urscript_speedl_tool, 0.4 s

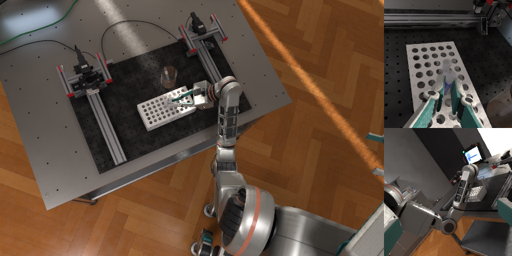R 757 950 204, -96 7 27, 27 39 88, 144. L 75 1205 450, -80 60 -2, -4 -1 100, 12. Camera 1300, 13 95 27, 99 -13 0

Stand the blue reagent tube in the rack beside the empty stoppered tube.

speedl(in_tool([0.000, 0.000, 0.000, 0.00, 0.00, 0.00]), a=5) # right
rq_move(0) # right
speedl(in_tool([0.000, 0.001, -0.001, 0.00, 0.00, 0.00]), a=5) # left
rq_move(211) # left
